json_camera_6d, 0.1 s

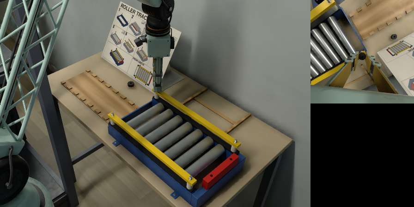R 8 -81 1398, 0 76 65, -8 -65 76, 29. Camera 990, 0 -76 -65
{"arm": {"position": [0.008, -0.081, 1.398], "rotation": [-0.997, 0.047, -0.060, -0.076, -0.651, 0.755], "gripper": 0.029}}

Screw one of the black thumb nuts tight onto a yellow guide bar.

{"arm": {"position": [0.008, -0.081, 1.398], "rotation": [-0.961, -0.184, 0.208, 0.278, -0.626, 0.728], "gripper": 0.025}}
